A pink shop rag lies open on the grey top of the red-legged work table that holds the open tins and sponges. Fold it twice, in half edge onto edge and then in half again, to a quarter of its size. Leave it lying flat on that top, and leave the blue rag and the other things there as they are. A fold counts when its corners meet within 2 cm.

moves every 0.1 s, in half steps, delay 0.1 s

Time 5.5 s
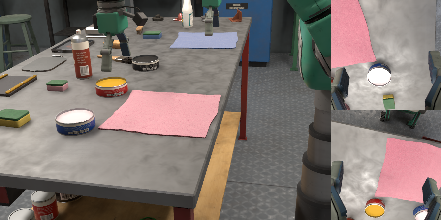C523 R534575587501600499473500404116e595485635 L465574505501600499473499404116e541487478

hold
R494500499
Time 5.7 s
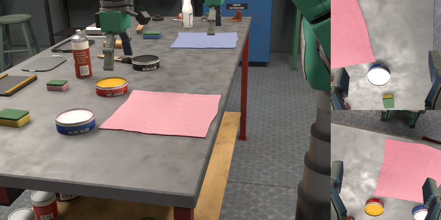C523 R535574585500600500473500404116e595485634 L466573503500600500473500404116e541487477

hold
hold
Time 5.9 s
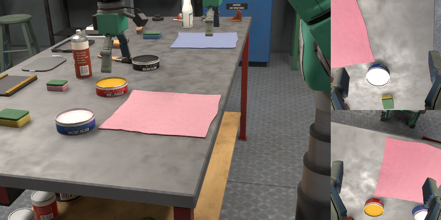C523 R534574585501600500473500404116e595485634 L465574503500600500473500404116e541487477

hold
hold
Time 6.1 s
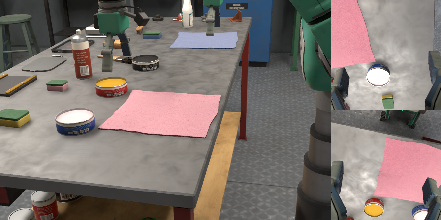C523 R535574585500600500473500404116e595485634 L466573503500600500473500404116e541487477

R502514500500484500488 L522514505500516500488
R502532496500466500472 L543532507500534500472
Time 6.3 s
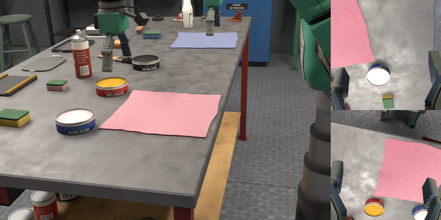C523 R535575585500600500475500403116e595485634 L466574503500600500472500404116e541487477

R504544496500452500500 L557544511500546500500
R504550496500446500460 L563548513500554500460
